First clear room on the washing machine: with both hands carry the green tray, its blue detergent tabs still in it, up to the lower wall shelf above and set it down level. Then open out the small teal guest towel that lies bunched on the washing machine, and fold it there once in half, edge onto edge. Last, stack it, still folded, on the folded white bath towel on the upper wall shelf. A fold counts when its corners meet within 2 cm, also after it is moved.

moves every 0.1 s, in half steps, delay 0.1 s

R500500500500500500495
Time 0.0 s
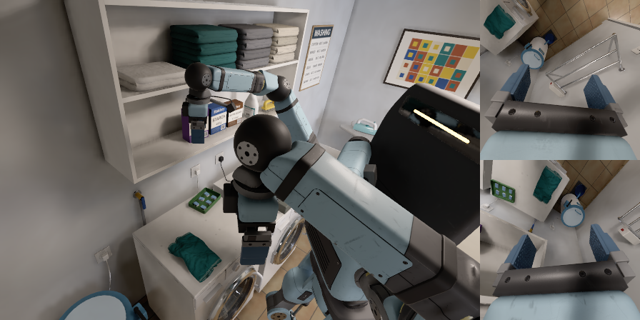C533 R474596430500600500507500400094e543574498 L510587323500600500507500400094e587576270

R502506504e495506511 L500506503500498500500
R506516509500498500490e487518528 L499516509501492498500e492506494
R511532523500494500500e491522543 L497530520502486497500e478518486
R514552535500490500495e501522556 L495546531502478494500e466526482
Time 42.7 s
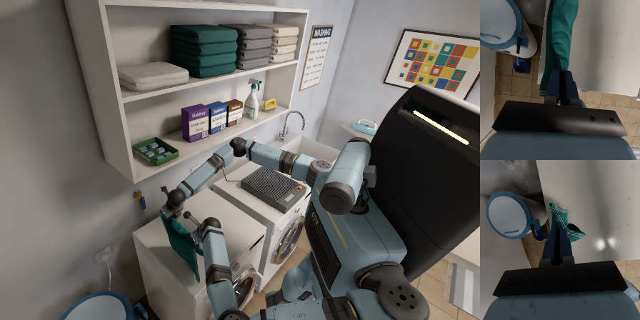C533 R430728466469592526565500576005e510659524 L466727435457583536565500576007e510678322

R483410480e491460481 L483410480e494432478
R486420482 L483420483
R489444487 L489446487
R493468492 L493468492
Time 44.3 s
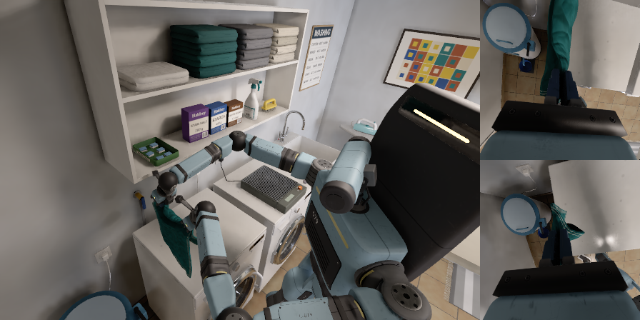C533 R425703460469591526565500576005e508649520 L461703430457583536565500576007e509664317

hold
hold
hold
R501502498 L500502500
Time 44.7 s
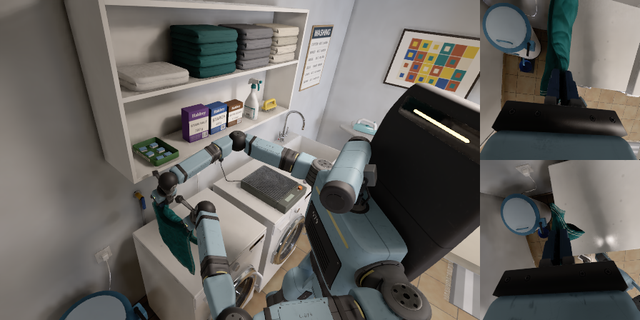C533 R425703460469591526565500576005e508649520 L461703430457583536565500576007e509664317

R500516497 L497516498
R496534495 L496534495
R491564491 L493562490
R488588489 L489586487
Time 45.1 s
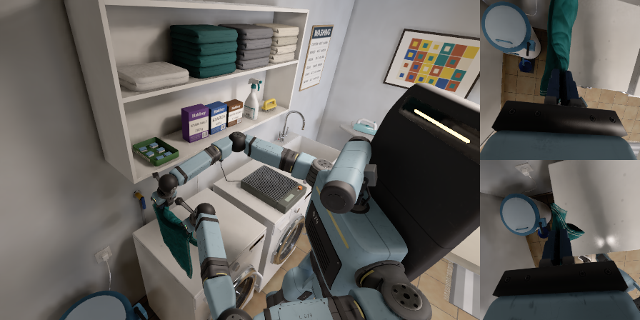C533 R425707459469591526565500576005e508651519 L461706429457583536565500576007e509666316

R495598494e490540483 L495598494
R504594505e498536493 L504596505
R519582524e508534516 L521584523
R536572542e517530535 L536572542
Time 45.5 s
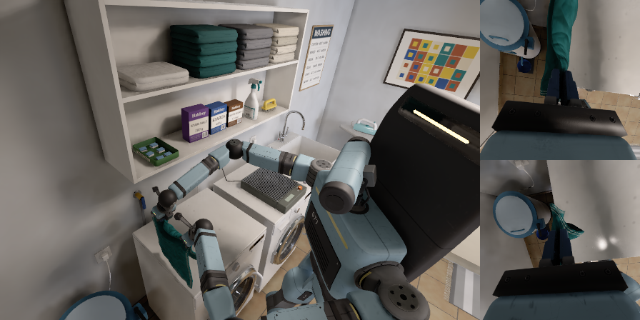C533 R424727458469591526565500576005e506660516 L460727428458583536565500576007e510677317

R547564554 L546564556
R554562562 L552562561
R554562565 L554560565
R554564565 L554562565
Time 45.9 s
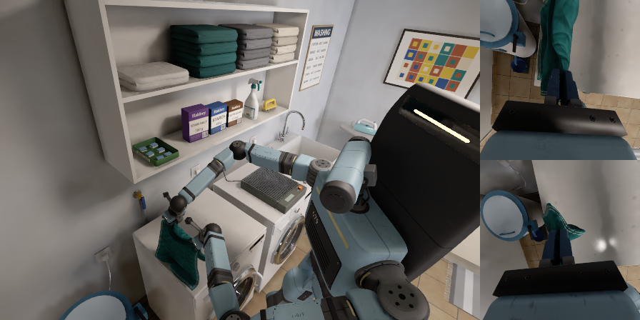C533 R434742469469591526565500576005e512666526 L469742439457583536565500576007e512686326

R554562565 L557562564
R554556565e539510551 L557558564
R553550563 L554550562
R547542557 L547542557
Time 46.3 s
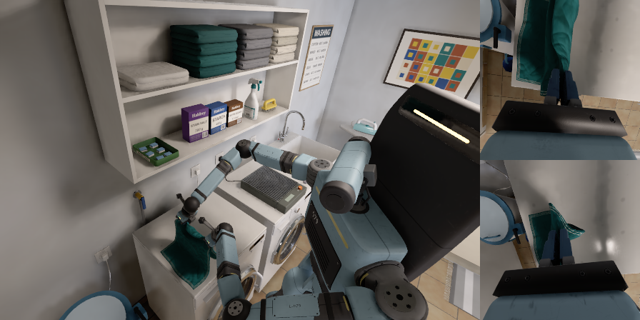C533 R446756484469591526565500576005e521670538 L481755453457583536565500576007e515696340

R535544540 L535544540
R517552520 L517550520
R495558496 L496556495
R481560476 L481560476
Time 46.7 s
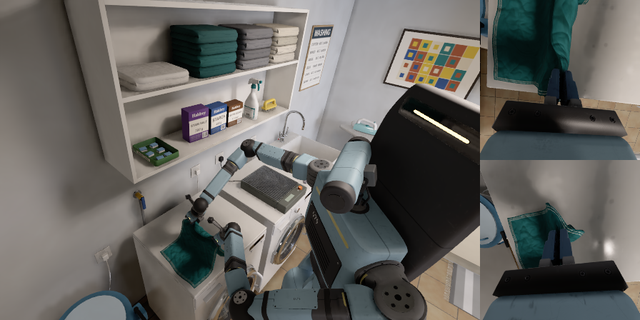C533 R454766493469591526565500576005e526674544 L489766463457583536565501576007e519702349

R472556464 L470558463
R467552461e466528445 L470554460
R468554462 L468554462
R473556466 L470556466
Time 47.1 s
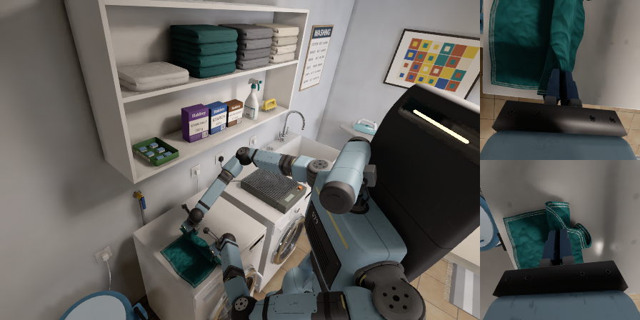C533 R448779486470592526565500576005e520681534 L484778456458583536565500576007e521707346

R481556476 L479554475
R486550485 L487550483
R493538492 L496538492
R500524497 L498524499
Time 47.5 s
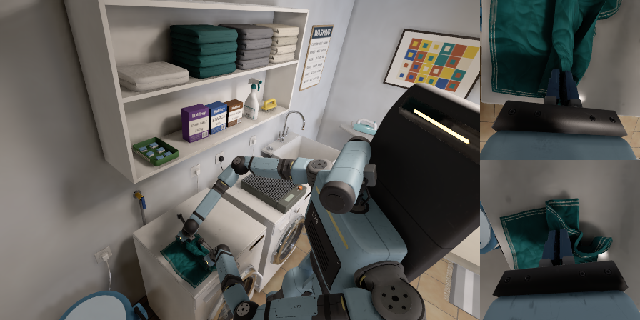C533 R443791481469592526565500576005e516689524 L479790450458583536565500576007e524712345

R500510500 L500516500
hold
hold
L500512500
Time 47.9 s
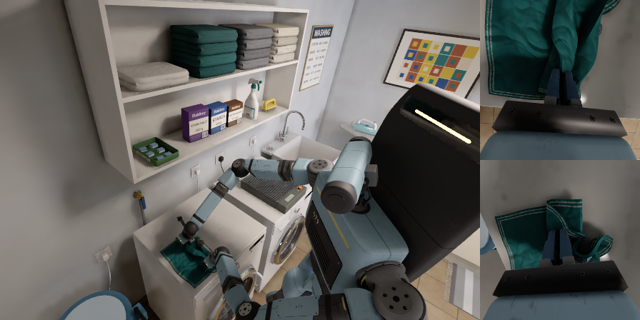C533 R443794480469591526565500576005e515691522 L478792450457583537565500576007e524713346

hold
L499502502
hold
hold
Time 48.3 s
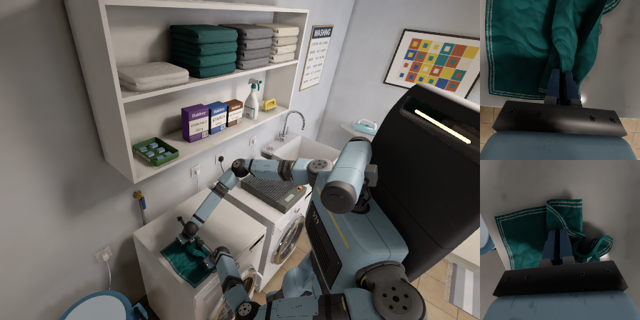C533 R443794480469591526565500576005e516691522 L478792450457583536565500576007e524713346

hold
hold
L499502502
hold
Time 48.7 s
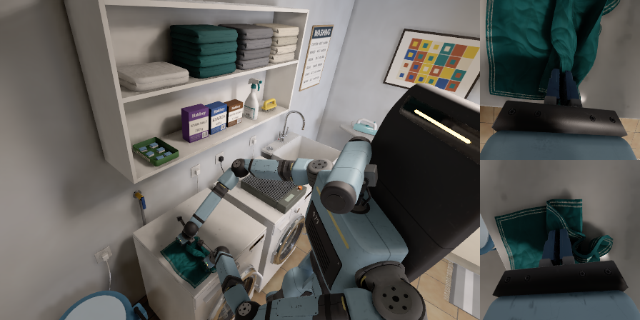C533 R443794480469591526565500576005e516691522 L478792450457583536565500576007e524713346

hold
L500504500
R499502502500500500514 L500504500500500500512
L500508500
L501514498
L501514498
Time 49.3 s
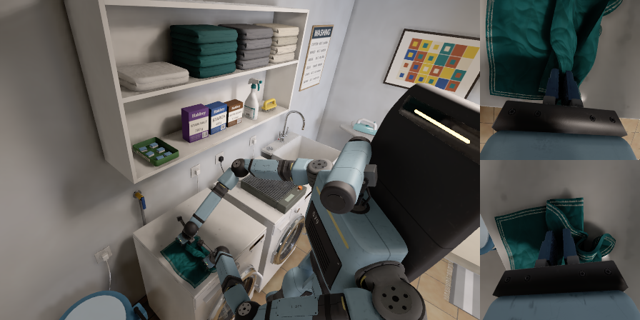C533 R443794480469591526565500576019e516691522 L478792450457583536565500576018e524713346

R498502499500500500519 L503510500501500498519
R498500499
R499498502500500500507 L499504502500500500507
R499492502 L499492502
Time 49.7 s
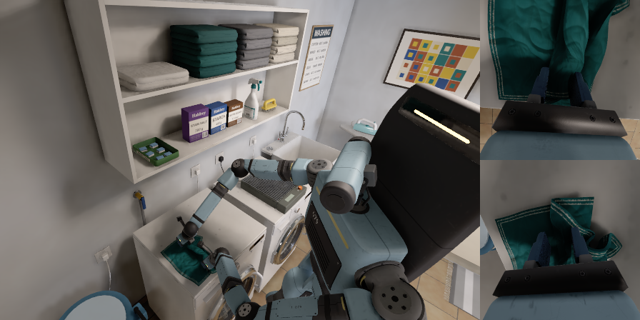C533 R443794480469591526565500576045e516691522 L479794450458583537565499576045e525714346

R500486500500500500507 L500484500500500500507
R503464500 L501464498
R506438502502500501513 L500440497499500502514
R520424507504500505500 L493424490504500505500
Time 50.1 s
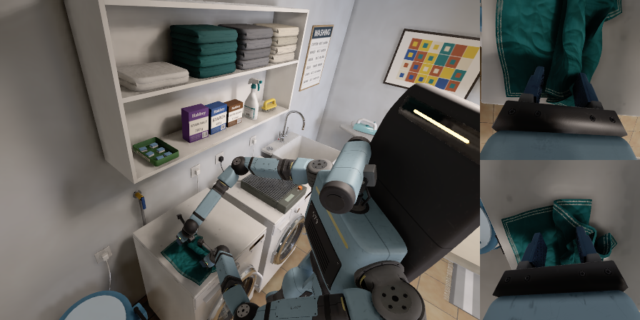C533 R443788480469591526565500576062e516689524 L479788450458583537565500576062e523712344

R539422514505500506514 L488424476507500508513
R556424519507500508500e526452556 L482428467509500511500
R565428523510500510509e532452558 L478434462512500514509
R570432526511500513500e537458557 L476438458514500515500
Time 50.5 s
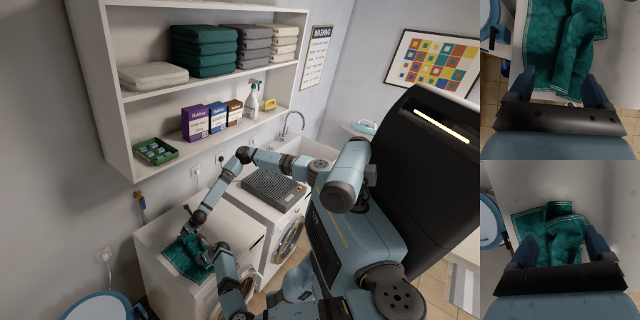C533 R453771483464588531565500576087e520679535 L476771444452577541565500576087e519705334

R571434525509500511500 L476438458512500514500
R559444521509500509500 L482450467511500513500
R543462516506502505500 L487466478509500509500
R523480509503502502500 L492482487504500505500
